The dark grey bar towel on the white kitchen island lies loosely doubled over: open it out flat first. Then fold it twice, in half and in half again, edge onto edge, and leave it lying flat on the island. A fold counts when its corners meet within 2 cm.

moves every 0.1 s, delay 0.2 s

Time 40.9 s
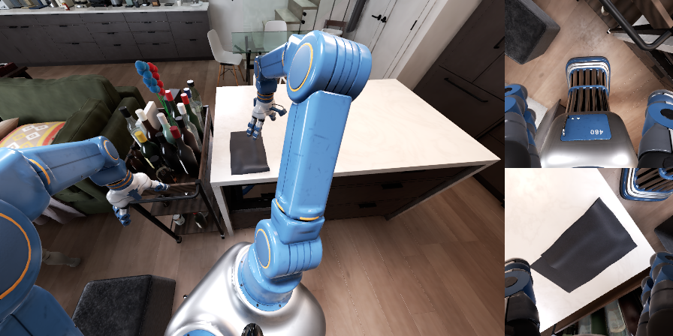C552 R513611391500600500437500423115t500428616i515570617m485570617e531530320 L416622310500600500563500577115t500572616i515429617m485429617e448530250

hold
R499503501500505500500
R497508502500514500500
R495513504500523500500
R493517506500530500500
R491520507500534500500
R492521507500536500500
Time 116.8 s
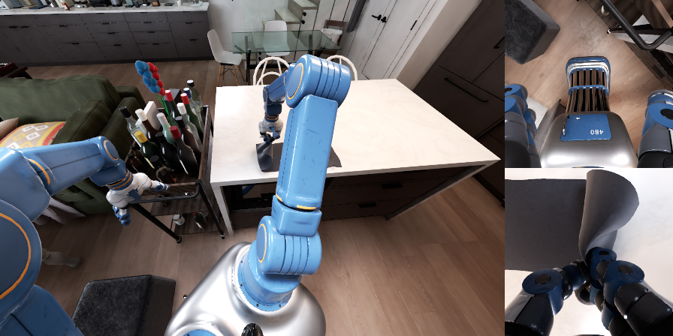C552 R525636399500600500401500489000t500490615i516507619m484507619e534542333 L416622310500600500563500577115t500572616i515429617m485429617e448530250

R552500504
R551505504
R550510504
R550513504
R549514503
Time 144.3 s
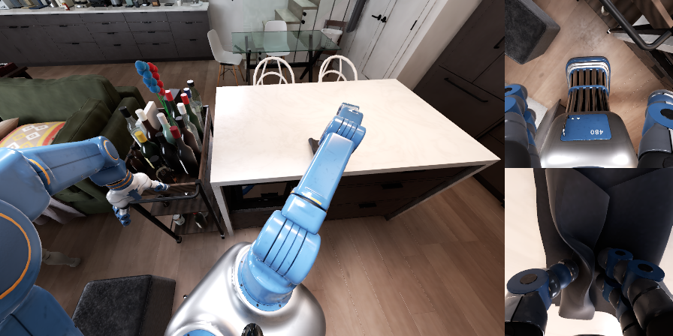C552 R603660406501600500400501498027t500473617i515523620m485523620e566582341 L416622310500600500563500577115t500572616i515429617m485429617e448530250

hold
hold
hold
hold
hold
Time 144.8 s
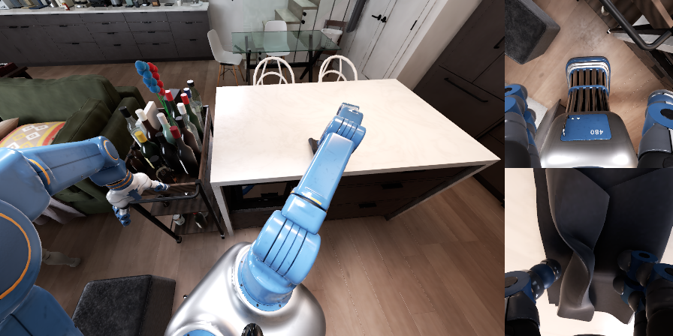C552 R603660406501600500400501498055t500460616i515538617m485538617e566582342 L416622310500600500563500577115t500572616i515429617m485429617e448530250

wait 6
R506501500501499500500
R514502500502499499500
R520502500503500498500
R521501500504501497500
R521500500505500496500
R522498500505500496500
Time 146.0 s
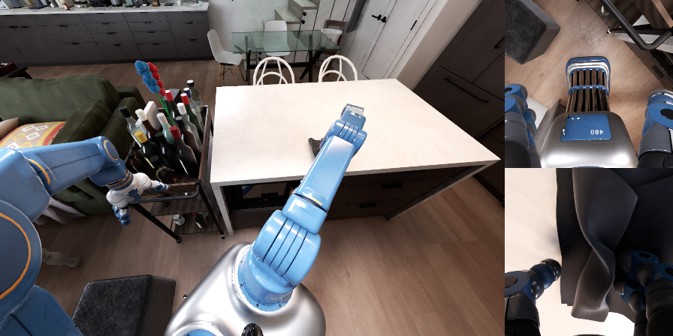C552 R609660406503600504400503497055t500460616i515538617m485538617e568585341 L416622310500600500563500577115t500572616i515429617m485429617e448530250

R522496500505500496500
R521495500505500496500
R515486500504500496500i501499500
R507475500503500498500
R499469495
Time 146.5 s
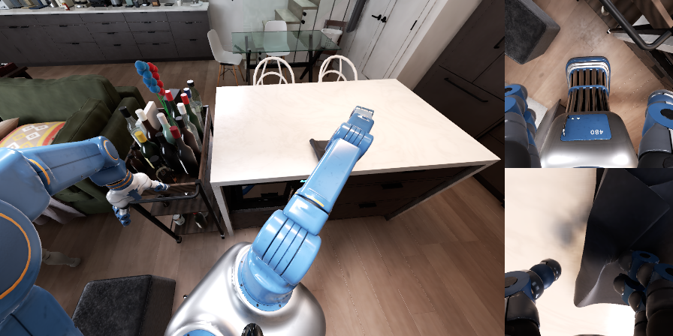C552 R620658406510599513401510498055t500460616i515539617m485538617e571586338 L416622310500600500563500577115t500572616i515429617m485429617e448530250

R493469489499500501500
R486470480496500503500
R479472470494500504500
R476474467493500505500
R477476468493500505500
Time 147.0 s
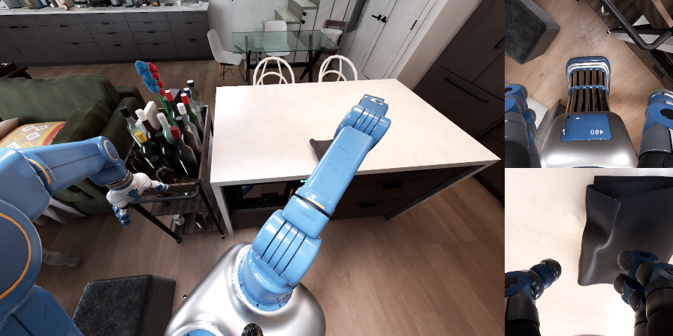C552 R617643400509599511400509498055t500460616i516538617m485538617e570569334 L416622310500600500563500577115t500572616i515429617m485429617e448530250

R480480473494500505500
R484484478495500504500
R490491487496500503500
R496497495
hold
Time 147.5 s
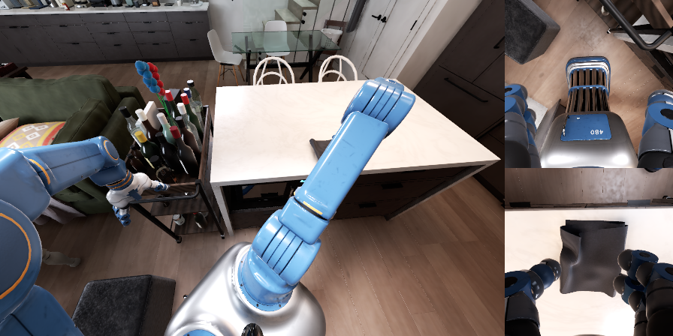C552 R606632385501600501400501497055t500460616i516538617m485538617e564550326 L416622310500600500563500577115t500572616i515429617m485429617e448530250

R501500500
hold
hold
R502504491t500496500i500505500m500504500
R505508482500499500500t500490500i500510500m500510500
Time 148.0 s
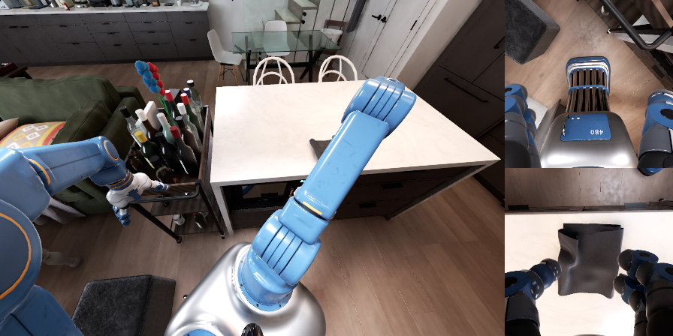C552 R606631385500600500400500497055t500460616i516538617m485538617e564550325 L416622310500600500563500577115t500572616i515429617m485429617e448530250

R508510476t500488500i500512500m500512500
R508511474500498500500
R507511475
R507511476500499500500
R507509479500499500500
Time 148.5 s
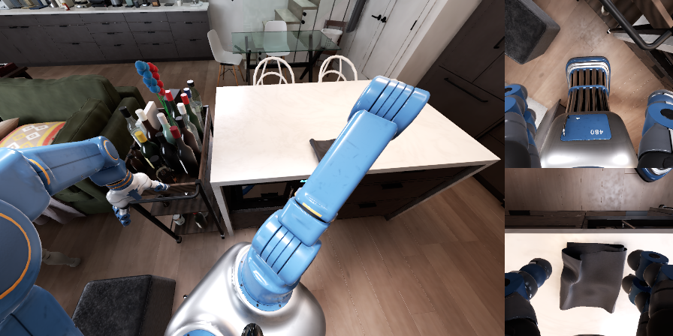C552 R609636374500600500400500495076t500450616i516548618m485548617e565547322 L416622310500600500563500577115t500572616i515429617m485429617e448530250

R505507484
R502504491
hold
hold
hold
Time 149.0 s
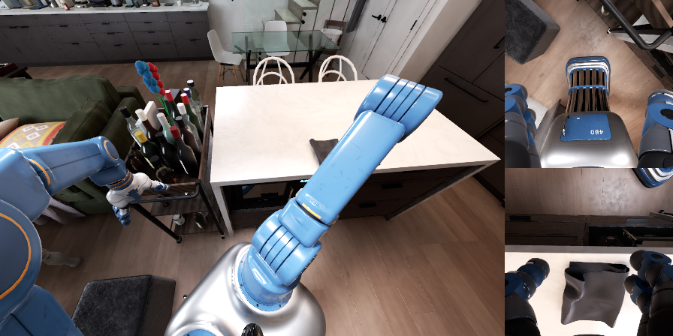C552 R612640366500600500400500494079t500448616i516550617m485550617e566545318 L416622310500600500563500577115t500572616i515429617m485429617e448530250

R498503509500504500500t500505500i500495500m500494500
R495505518500508500500t500511500i500489500m500489500
R493507523500510500500t500512500i500488500m500488500
R493508525500510499500t500512500i500488500m500488500
R493508525500511499500t500512500i500488500m500488500
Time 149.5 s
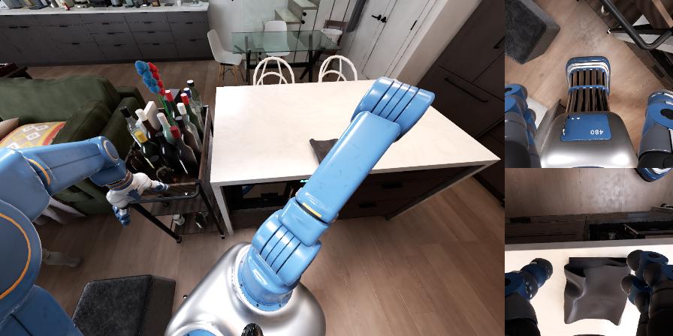C552 R610642371500600500400500502068t500454616i516545618m485545617e566547320 L416622310500600500563500577115t500572616i515429617m485429617e448530250

R492507525500511500500t500512500i500488500m500488500
R492507525500511500500t500513500i500488500m500488500
R493508526500511499500t500513500i500487500m500488500
R493508526501511499500t500512500i500487500m500487500
R492508525501511500500t500503499i500497499m500498499
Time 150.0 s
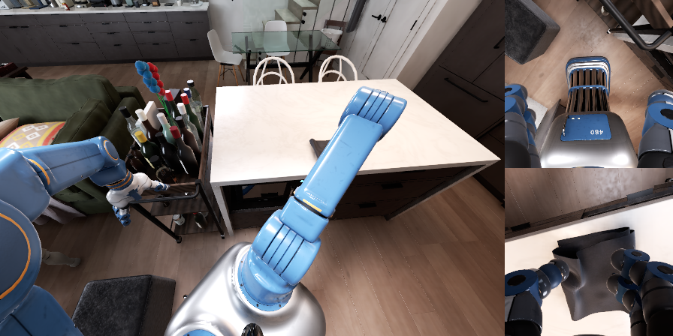C552 R606646385501600499403501523036t500470616i516529618m485529618e565555329 L416622310500600500563500577115t500572616i515429617m485429617e448530250

R493510523500511500500t500506498i500495498m500495498
R494513520500509500500t500504499i500496499m500495499
R497515513500505500500t500504499i500496499m500496499
R499514505500502499500t500505498i500495499m500495499
R500509500t500500501i500499501m500499501
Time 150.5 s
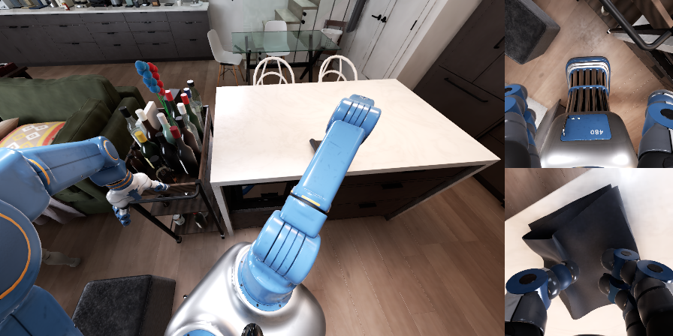C552 R602652397501600499409501540018t500480615i516520617m485520617e564566337 L416622310500600500563500577115t500572616i515429617m485429617e448530250

Rt500500501i499500500m500500501
Rt500503499i500498499m500498499
Rt500499500i500499500m500499500
R500501500
R500509500t500498501
R500518500
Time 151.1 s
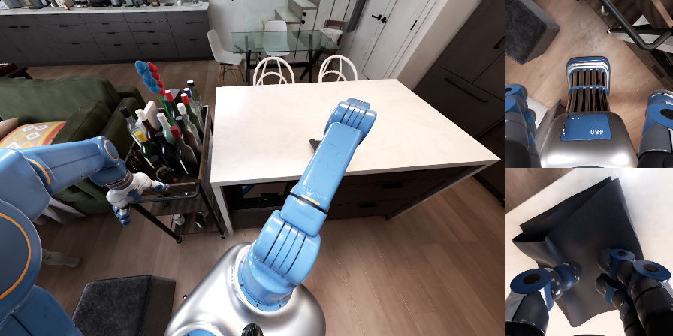C552 R602655397502600499409502541012t500483615i515517616m485518617e564569338 L416622310500600500563500577115t500572616i515429617m485429617e448530250

R500520500
R500516500
R501508500
hold
hold
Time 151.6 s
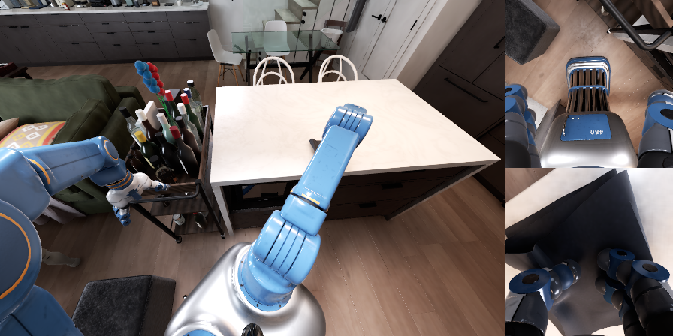C552 R602663397502600499409502541014t500481616i515517617m485518617e564573339 L416622310500600500563500577115t500572616i515429617m485429617e448530250

hold
R500500500
R500501500
R500503500
R500503500
R500502499
Ri500501501
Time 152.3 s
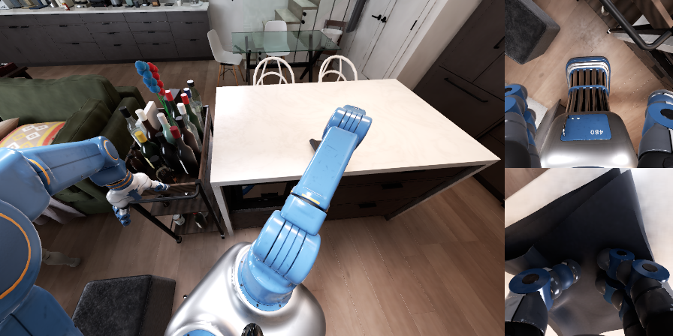C552 R602664398502600499409502541014t500481616i515517617m485518617e565574340 L416622310500600500563500577115t500572616i515429617m485429617e448530250

R500501500
hold
Ri500502501
hold
R500502500t500500501
hold
Ri499502501
hold
R499503500
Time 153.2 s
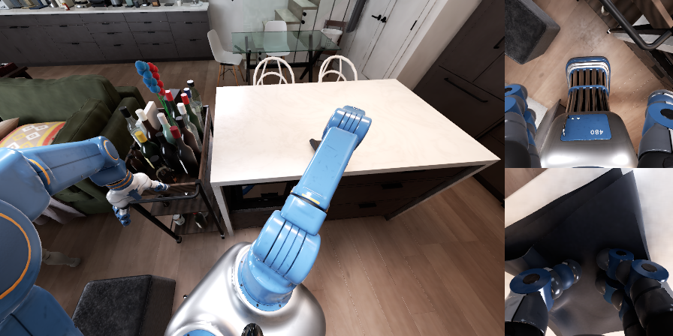C552 R603664398502600499409502541013t500482616i515517617m485518617e565574340 L416622310500600500563500577115t500572616i515429617m485429617e448530250

hold
R499503500500500501500i500502501
hold
Rt500495500i500506500m500503500
R498503499t500488500i500513500m500509500
R497503498t500481499i500521499m500514500
R497502498t500475499i500525499m500518501
R498502498t500469497i500531497m500523500
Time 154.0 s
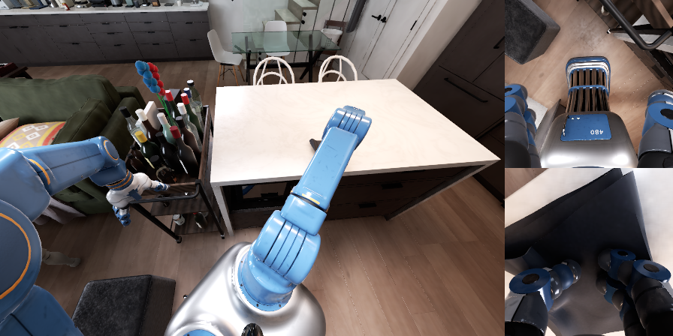C552 R602665398502600500409502541017t500479615i515520617m485519617e565574340 L416622310500600500563500577115t500572616i515429617m485429617e448530250

R499502498t500465495i500533494m500529499
R497502498t500464492i500535492m500535497
R496502498t500468492i500535490m500537494
R496502498t500487500i500510501m500536491
R497502499t500495502i500497505m500528490
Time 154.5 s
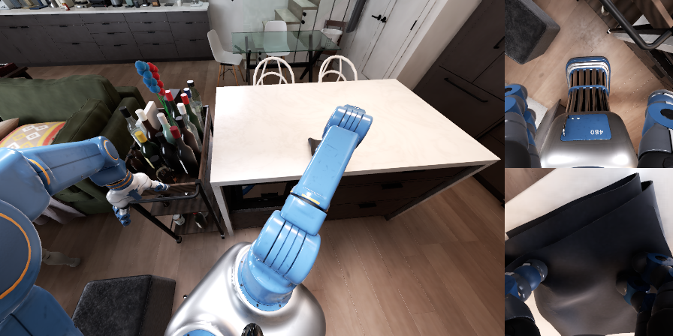C552 R601665397502600500409502541086t500442612i515556614m485545617e564572340 L416622310500600500563500577115t500572616i515429617m485429617e448530250

R498501499t500504505i500493506m500510498
R498501498t500507505m500492505
R498502497i500495503m500486507
R498503497t500504502i501495503m500486506
R498503498i502495502m500492503
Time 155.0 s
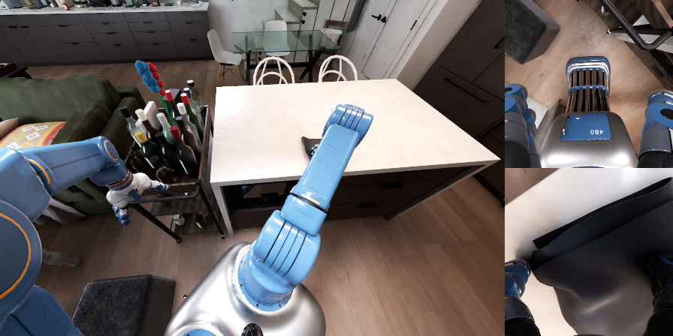C552 R599665396501600500409501541115t500431614i514566616m485577611e564571339 L416622310500600500563500577115t500572616i515429617m485429617e448530250

R498503497t500503501i502495502m500494503
R498503497t500506501i502494501m500493502
R498503497i502494501
R498503497m500494502
Rm500495501
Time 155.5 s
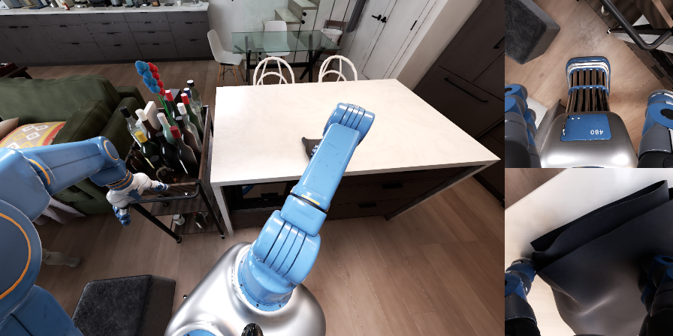C552 R598665395501600500409500541105t500437616i513563617m485565617e564570339 L416622310500600500563500577115t500572616i515429617m485429617e448530250

Rm500496501
Rt500499500m500497501
Ri502498500
Ri502499500m500498500
Rt500499499
R501501498t500501500i502498501m500497501
R501492499499499499500t500504500i502495501m500494501
R500481499499498499500t500509501i502491501m500491502
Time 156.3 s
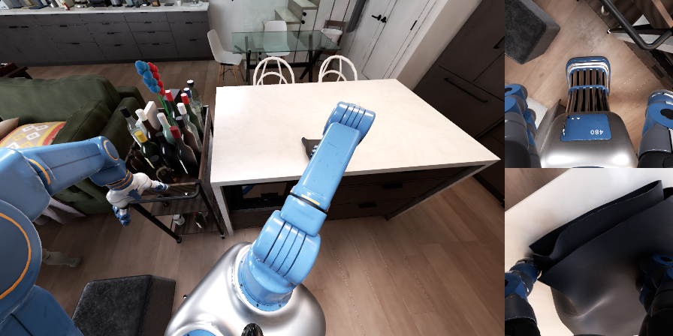C552 R597665395501600500409500541100t500439617i513561617m484563617e564569339 L416622310500600500563500577115t500572616i515429617m485429617e448530250

R500473500499497499500t500510501i501491501m500491501
R499472498499496500500t500509501i500492501m500492501
R500477496500494500500t500498499i500500499m500500499
R500488497t500500498i500498499m500498499
R501496499i500498499
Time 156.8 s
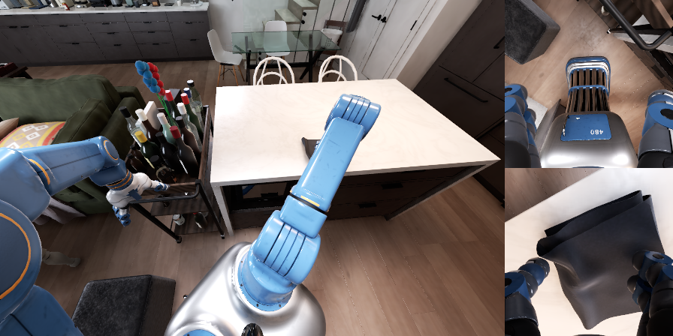C552 R597654394501600499407501536081t500449618i515551618m484554619e562563337 L416622310500600500563500577115t500572616i515429617m485429617e448530250

Rt500502499i500496499m500497499
R500500500t500503500i500497500m500496500
Rt500501500i500499500m501500500
Rt500505500i500497500m500497500
R501500501500503500500t500504500i500496500m500496500
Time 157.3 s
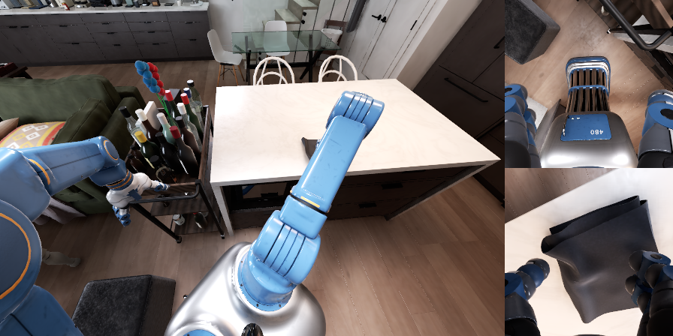C552 R597652393501600499406501534078t500449616i515549617m484551617e562560335 L416622310500600500563500577115t500572616i515429617m485429617e448530250

R503500504501507499500t500509500i500491500m500491500
R505500506501512499500t500512500i500488500m500488500
R506500508501515499500t500510500i500493500m500488500
R506501508502516499500t500505500i500495500m500495500
R507501508502517498500t500503500i500496500m500495500
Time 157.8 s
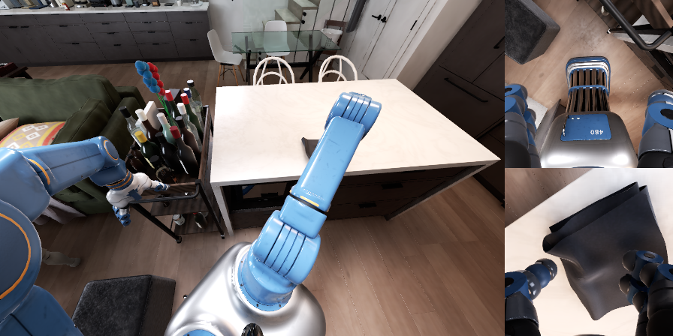C552 R599652395502600500412502547061t500458616i515541617m485543618e562562336 L416622310500600500563500577115t500572616i515429617m485429617e448530250

R507500509501518498500t500503499m500498499
R507500509501518499500t500501500i500499500m500499500
R507500509502517499500t500502500i500498500m500498500
R508500508502517498500t500500501i500499500
R507500509502517498500
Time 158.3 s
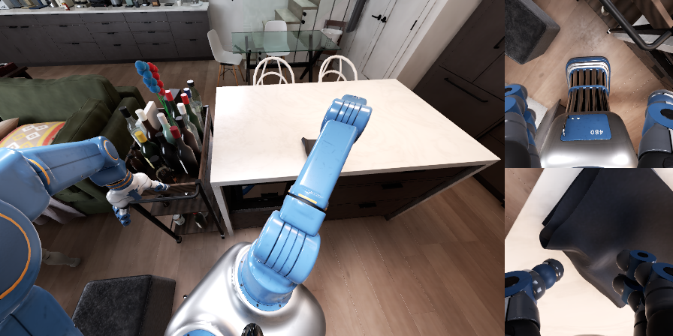C552 R602652400505600501431503573051t500463616i515536617m485537617e561567339 L416622310500600500563500577115t500572616i515429617m485429617e448530250

R507500509501518498500
R507501509501518498500
R507501509502517498500t500500499
R506500508502516499500
R506500507501515499500
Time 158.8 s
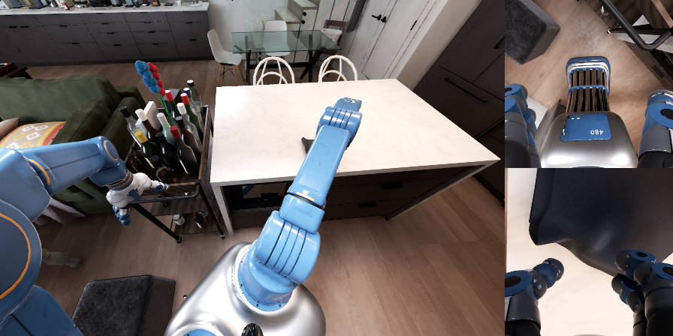C552 R606653405510600502459502591050t500463617i515535617m485536617e561574342 L416622310500600500563500577115t500572616i515429617m485429617e448530250

R506501506501513499500
R505501506501511499500
R504505504501508499500
R502512502501505500500
R501515501
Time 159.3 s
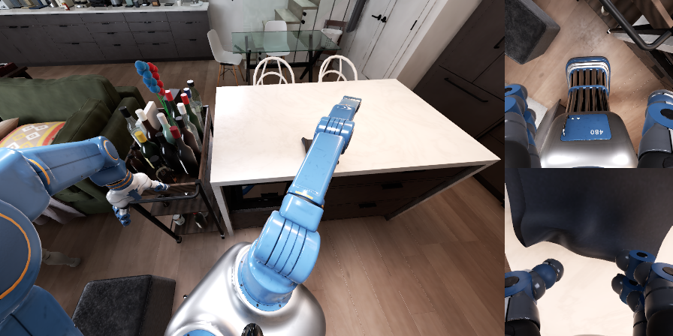C552 R609653409512599501483501599050t500463616i515535617m485536617e561583344 L416622310500600500563500577115t500572616i515429617m485429617e448530250

R501516500
R500516500
R500514500500500500500
R500509500
hold
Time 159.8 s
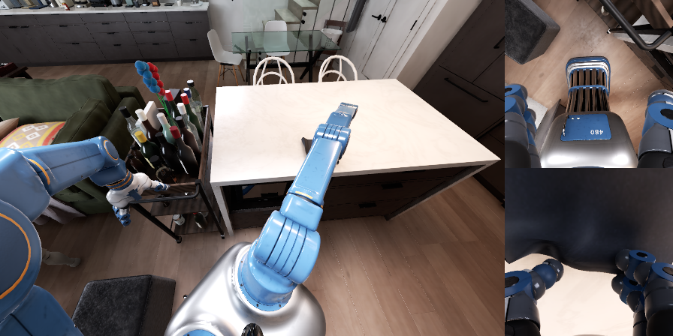C552 R609661409511599501487500599050t500463616i515535617m485536617e562590345 L416622310500600500563500577115t500572616i515429617m485429617e448530250

hold
hold
hold
R497500497500500502500
R494500495500500503500
R492499494499500504500
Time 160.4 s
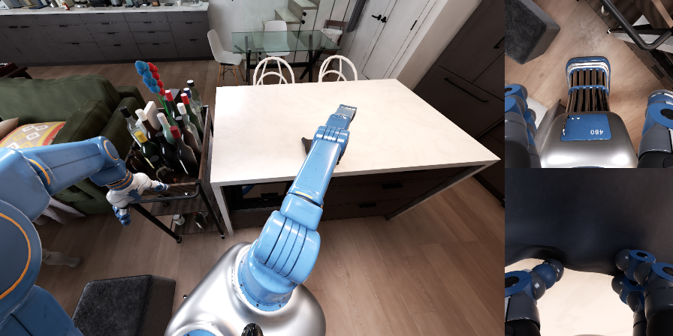C552 R609663409511599501487500599050t500463616i515535617m485536617e562592345 L416622310500600500563500577115t500572616i515429617m485429617e448530250

R491500494499500504500
R492500494500500504500
R493500495500500504500
R496499496
hold
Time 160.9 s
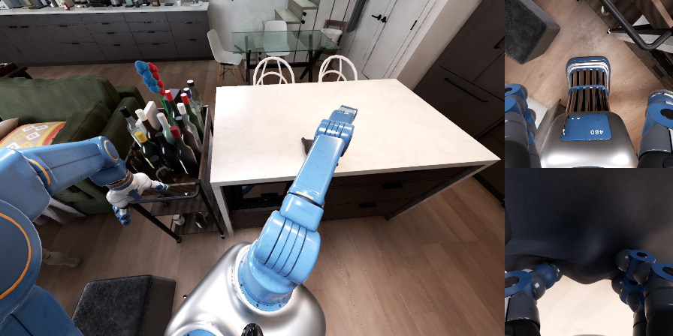C552 R605663406504600501487500599050t500463616i515535617m485536617e562586344 L416622310500600500563500577115t500572616i515429617m485429617e448530250

hold
hold
R502490500t500495500i500505500m500504500
R503480499500499500500t500490500i500511500m500510500
R502476497500496500500t500488500i500512500m500512500
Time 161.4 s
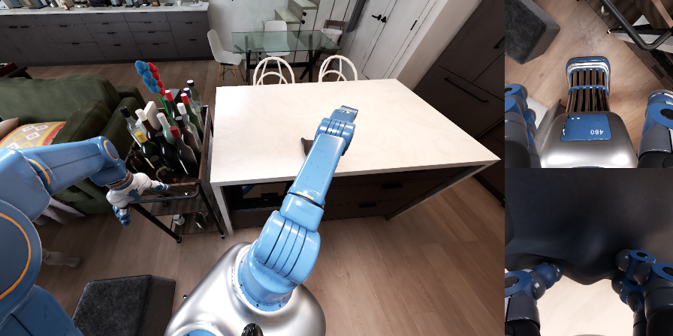C552 R604663406503600500487500599050t500463616i515535617m485536617e562584344 L416622310500600500563500577115t500572616i515429617m485429617e448530250

R500478494500491500500
R498482489500482500500
R497485484499475501500
R495486481499471501500
R495486481499469500500
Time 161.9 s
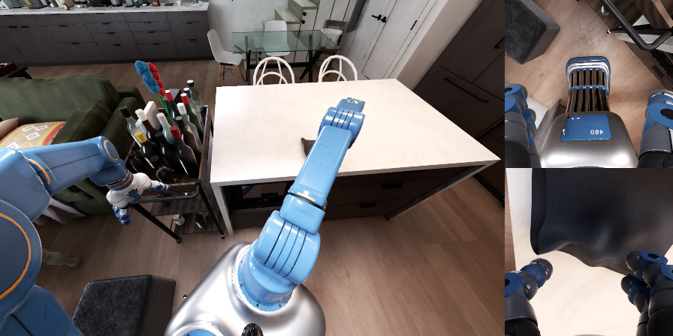C552 R604652402503600501467500594073t500451616i515547617m485547618e562574342 L416622310500600500563500577115t500572616i515429617m485429617e448530250

R494486481499469500500
R495486481499469501500
R496486480499469501500
R495486481500469501500
R495486481500470501500
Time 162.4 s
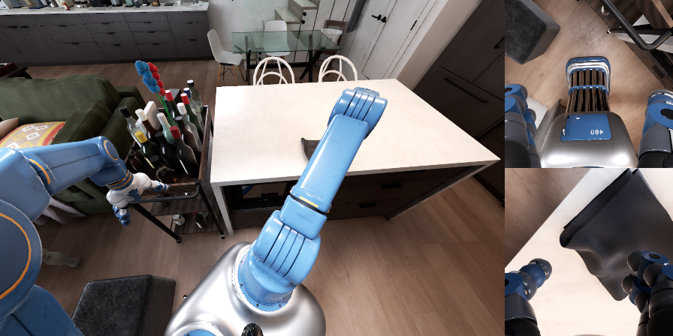C552 R602644392501600500420501560074t500451616i515547617m485548617e562558334 L416622310500600500563500577115t500572616i515429617m485429617e448530250

R495487482499471500500
R496489484499474500500
R497490487499478501500
R497492490499483501500
R498494492500487500500
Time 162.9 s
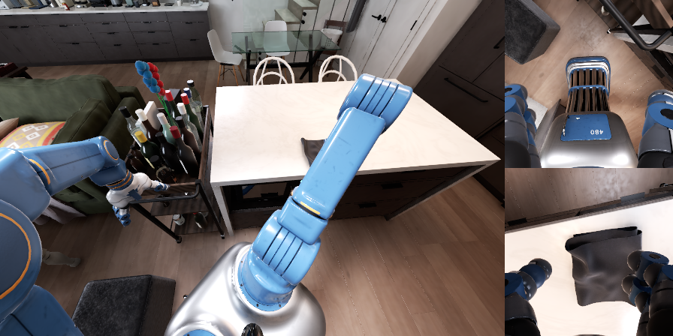C552 R599637382501600500401501511074t500451616i515547617m485548617e561547326 L416622310500600500563500577115t500572616i515429617m485429617e448530250

R499497495500493500500
R500499498
hold
hold
R502511505500500503500t500503500i500497500m500497500
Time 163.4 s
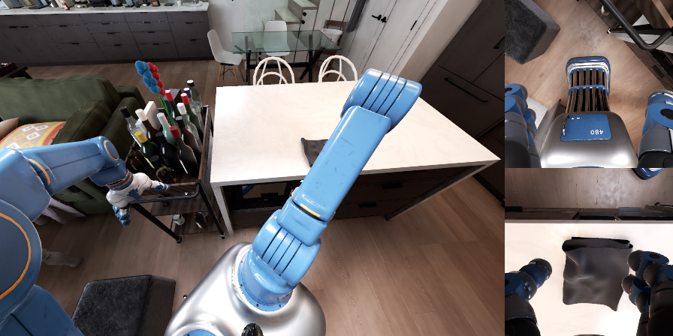C552 R598635379500600500400500495074t500451616i515547617m485548617e561544323 L416622310500600500563500577115t500572616i515429617m485429617e448530250

R503522510500500505500t500506500i500495500m500495500
R505531514500500507500
R505533516500500508500t500505500i500495500m500495500
R504530514500501507500t500505500i500495500m500495500
R503525510500500505500t500505500i500495500m500495500
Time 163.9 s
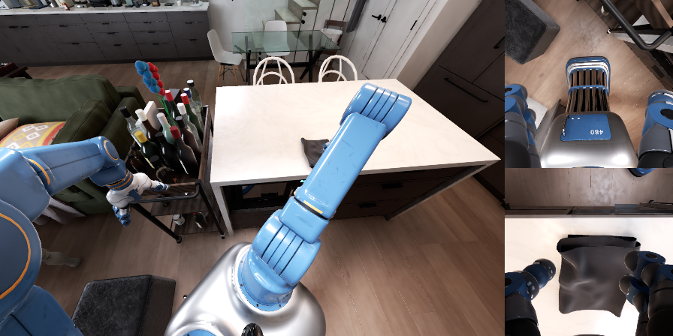C552 R600645384492600500400492495066t500455616i515544617m485544617e565552327 L416622310500600500563500577115t500572616i515429617m485429617e448530250

R502520506500500503500t500501500i500499500m500499500
R501516503500500502500t500504500i500497500m500497500
R501515502t500501500i500499500m500499500
R500514501t500504499i500496499m500496499
R500514500t500501500i500499500m500498500
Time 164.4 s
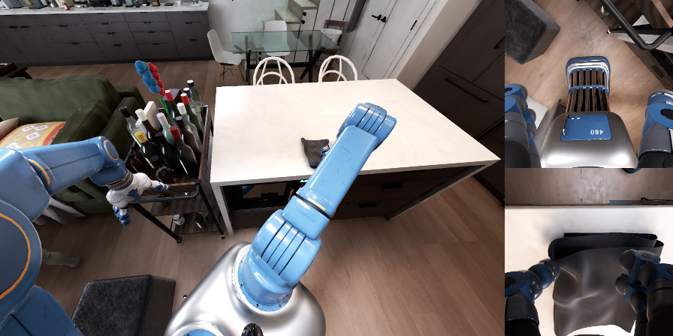C552 R601657388484599499401484495058t500460616i515540617m485540618e571567332 L416622310500600500563500577115t500572616i515429617m485429617e448530250

R500512499i500499500
R500507499
Rt500499500
hold
R500500500
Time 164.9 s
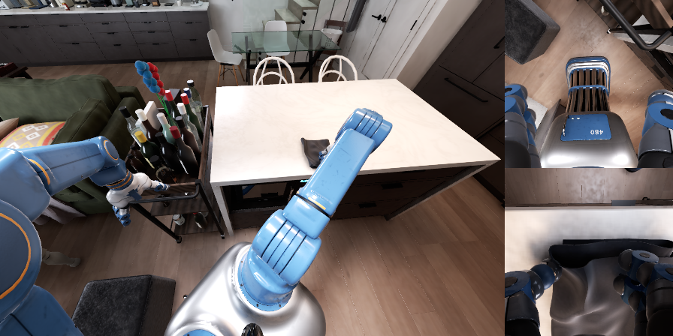C552 R601663388484599499401484495054t500461615i515538617m485538617e572571333 L416622310500600500563500577115t500572616i515429617m485429617e448530250

hold
hold
R500501500t500500501
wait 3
Rt500499500
R499501497
R498501495
R498501494t500499500
R498501494t500499500
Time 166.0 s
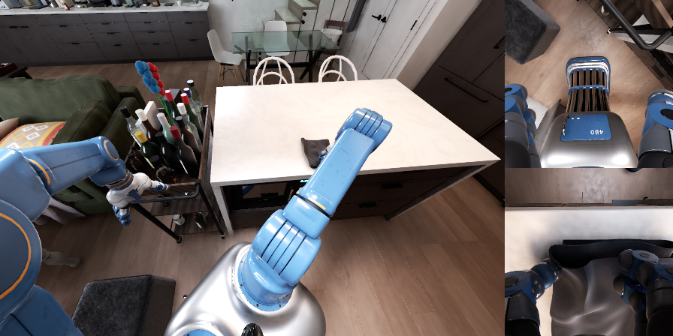C552 R601663388485599499401485495054t500461616i515538617m485538617e572571333 L416622310500600500563500577115t500572616i515429617m485429617e448530250

R498501494
R498501494
R498501496
hold
hold
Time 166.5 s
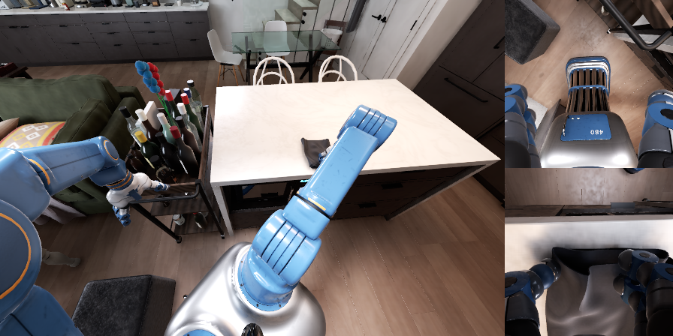C552 R600663385485599499401485495055t500460616i515538617m485538617e572568332 L416622310500600500563500577115t500572616i515429617m485429617e448530250

hold
R500493500
R500484500
R501478500
R501476500500500499500
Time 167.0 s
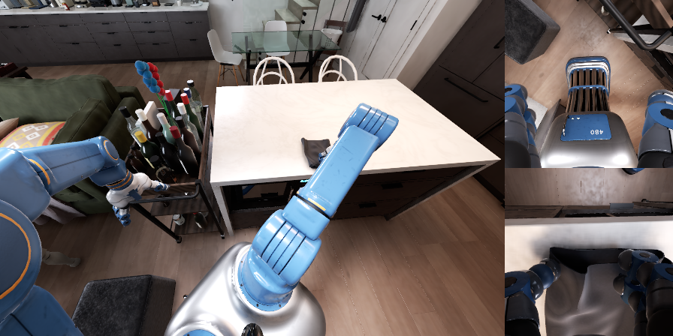C552 R599661385484599499401484495055t500460616i515538617m485538617e571567332 L416622310500600500563500577115t500572616i515429617m485429617e448530250

R500474500500500496500t500501500
R499471501500500494500
R499470502500500493500
R499473501500500493500
R500478501500500494500
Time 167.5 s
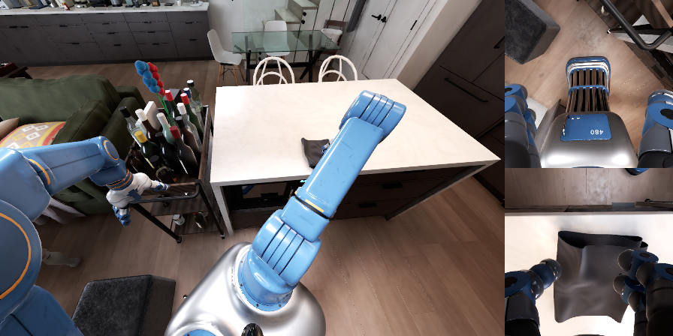C552 R599647385491600499401491495055t500460616i515538617m485538617e567557329 L416622310500600500563500577115t500572616i515429617m485429617e448530250

R500483501500500495500
R500490501
hold
hold
hold
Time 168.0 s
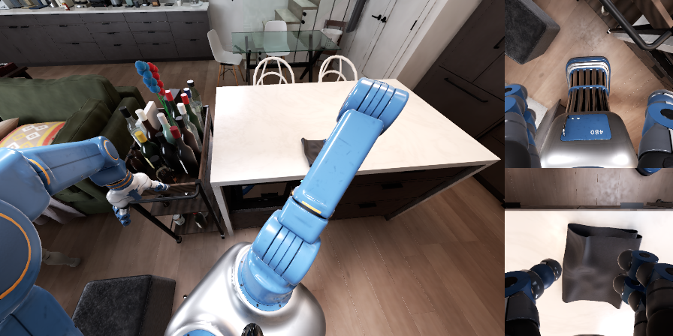C552 R599638386500600500400500495055t500461616i515538617m485538617e562550327 L416622310500600500563500577115t500572616i515429617m485429617e448530250

R504502510503500498500t500506500i500494500m500494500
R508503521506500496500t500511500i500489500m500489500
R511505530509500495500t500512500i500488500m500488500
R513506536511500494500t500512500i500488500m500487500
R514506538511500494500t500512500i500488500m500487500
R514506539511500493500t500502499i500498499m500498499
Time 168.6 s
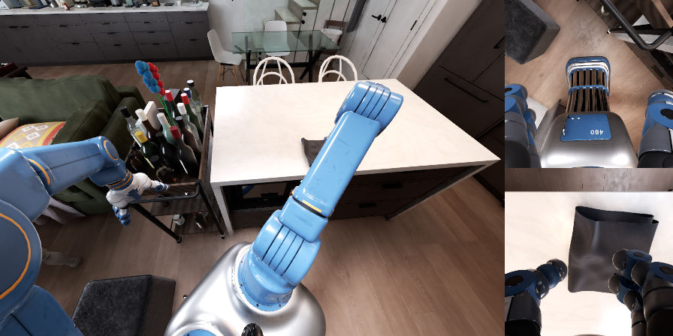C552 R602639394504600507400505495040t500468616i515531618m485531618e563553330 L416622310500600500563500577115t500572616i515429617m485429617e448530250

R514506539512500493500t500505498i500495498m500495498
R514506539512500493500t500504500i500496500m500495500
R513505537511500494500t500503500i500498500m500497500
R512506533510500494500t500504499i500496499m500496499
R510509526508500495500t500502500i500497500m500498500
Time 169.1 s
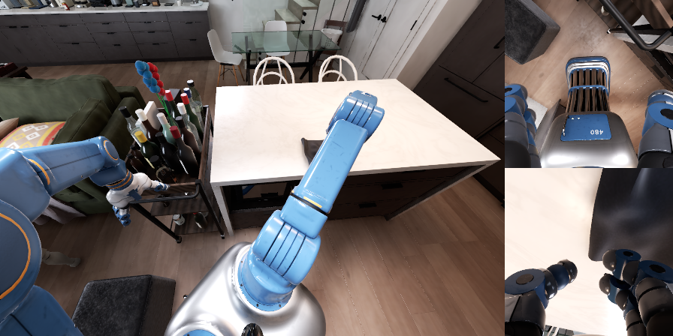C552 R610643415516595528402517498021t500478615i515522617m485521617e564566337 L416622310500600500563500577115t500572616i515429617m485429617e448530250

R507512520505500497500t500502499i500498499m500498499
R504515513503500498500t500504498i500497499m500496498
R502518508t500499500i500501500m501500500
R502517506t500502499i500498499m500498499
R502514505t500504499i500496499m500496499
